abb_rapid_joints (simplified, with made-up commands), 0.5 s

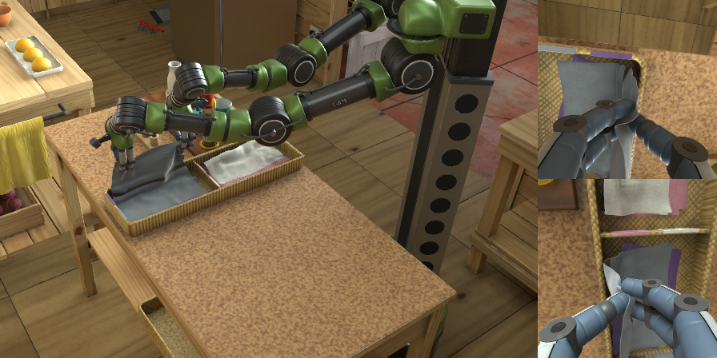R joints -37 63 42 -35 -99 -99, 673 167 134, -3 9 -100, -64 76 9, 0, tips 0 -3 142, 12 3 144, -12 4 145. L joints 11 62 42 41 -80 118, 823 278 135, 8 -9 -99, 61 -79 12, 0, tips 0 4 146, 12 -2 147, -12 -5 148. Torso joints 509. Base. Camera 420 1655 1183, 0 -79 -61, -100 -3 3
T_ROB_R: MoveAbsJ [-37.3,62.8,42.1,-35.2,-98.9,-99.2], v10, fine, tool0;
T_ROB_R: g_MoveTo 0.0;
T_ROB_R: Set_thumb [0.0,-3.0,141.6];
T_ROB_R: Set_index [11.5,3.2,144.4];
T_ROB_R: Set_middle [-11.5,3.9,145.0];
T_ROB_L: MoveAbsJ [10.9,61.8,41.9,41.0,-80.3,117.9], v10, fine, tool0;
T_ROB_L: g_MoveTo 0.0;
T_ROB_L: Set_thumb [0.0,3.8,145.8];
T_ROB_L: Set_index [11.5,-1.9,146.9];
T_ROB_L: Set_middle [-11.5,-4.9,148.1];
Set_torso [509.1];
Set_base [0.0,0.0,0.0];

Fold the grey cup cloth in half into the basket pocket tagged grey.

T_ROB_R: MoveAbsJ [-37.4,61.8,40.5,-34.2,-96.7,-97.6], v50, fine, tool0;
T_ROB_R: Set_thumb [0.0,9.2,134.7];
T_ROB_R: Set_index [11.5,-7.7,139.0];
T_ROB_R: Set_middle [-11.5,-7.6,138.9];
T_ROB_L: MoveAbsJ [11.4,61.2,39.6,41.2,-79.5,115.7], v50, fine, tool0;
T_ROB_L: Set_thumb [0.0,-18.5,132.9];
T_ROB_L: Set_index [11.5,15.3,137.8];
T_ROB_L: Set_middle [-11.5,15.7,137.4];
Set_base [-0.1,0.0,0.0];
